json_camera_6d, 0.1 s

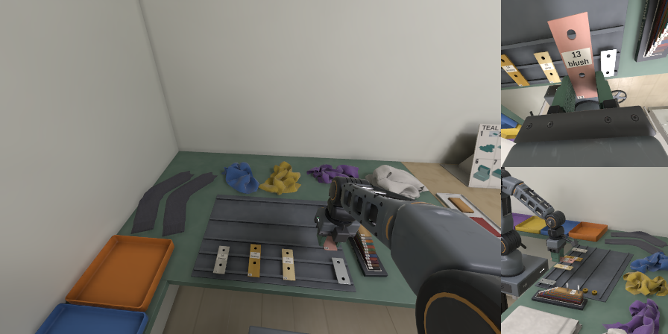R 229 211 551, -1 80 59, 100 4 -3, 35. Base. Camera 628, 0 -80 -60
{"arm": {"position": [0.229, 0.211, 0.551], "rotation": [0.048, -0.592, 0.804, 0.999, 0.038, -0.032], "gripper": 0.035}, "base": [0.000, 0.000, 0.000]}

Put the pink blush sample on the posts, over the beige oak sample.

{"arm": {"position": [0.273, 0.198, 0.572], "rotation": [0.036, -0.599, 0.800, 0.999, 0.024, -0.027], "gripper": 0.028}, "base": [0.000, 0.000, 0.000]}
